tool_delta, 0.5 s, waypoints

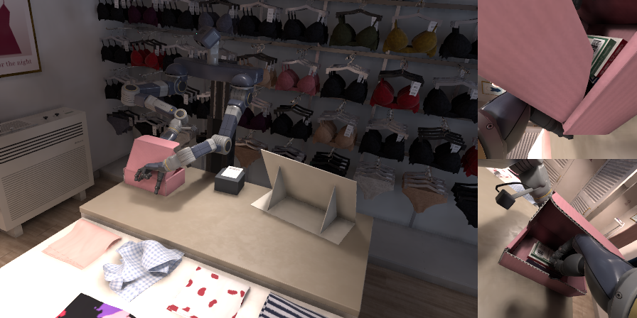R -314 714 1508, -10 97 -22, -42 -24 -87, 0, tips 16 52 121, 25 52 126, 5 42 121, -10 42 58, -22 41 52. L -361 764 1330, -43 85 -31, 82 22 -53, 96, tips 15 12 123, 24 -104 125, 6 -106 125, -10 -40 66, -21 -39 60. Base. Camera 820, 3 41 91, 100 -7 0

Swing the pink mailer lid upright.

R501486489500500500501t502513493i496486494m500498499r500500500l500500500 L500500500500500500499t500500500i500499499m500500500r500500499l500500500 B500500500
